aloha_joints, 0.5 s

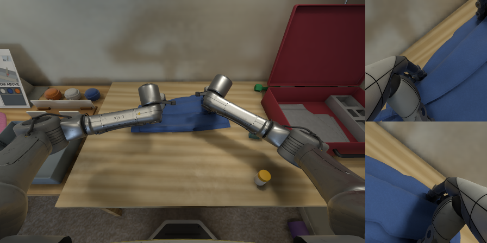R joints 45 30 -51 90 22 -74 58, 732 -133 817, 0 -1 -100, 100 0 0, 100, tips 10 -5 133, 25 112 135, 7 111 135, -11 112 131. L joints 52 38 -69 102 25 -74 77, 678 106 817, 0 0 -100, -100 0 0, 101, tips 9 7 133, 25 -110 136, 6 -111 136, -11 -113 131. Torso joints 710. Base. Head 0 50. Camera 131 0 1403, 63 0 -77, 0 -100 0
[0.900, 0.671, -1.197, 1.781, 0.444, -1.299, 1.349, 0.98, 0.009, 0.007, 0.133, 0.025, -0.110, 0.136, 0.006, -0.111, 0.136, -0.011, -0.113, 0.131, 0.783, 0.522, -0.882, 1.572, 0.389, -1.299, 1.007, 0.97, 0.010, -0.005, 0.133, 0.025, 0.112, 0.135, 0.007, 0.111, 0.135, -0.011, 0.112, 0.131, 0.710, 0.000, 0.000, 0.000, 0.000, 0.881]

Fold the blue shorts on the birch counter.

[0.898, 0.685, -1.185, 1.835, 0.399, -1.334, 1.375, 0.97, 0.009, 0.008, 0.134, 0.025, -0.112, 0.134, 0.007, -0.111, 0.136, -0.011, -0.112, 0.131, 0.772, 0.541, -0.866, 1.647, 0.352, -1.322, 1.028, 0.98, 0.009, -0.008, 0.134, 0.024, 0.112, 0.135, 0.006, 0.111, 0.135, -0.011, 0.112, 0.131, 0.709, 0.000, 0.000, 0.000, 0.000, 0.881]
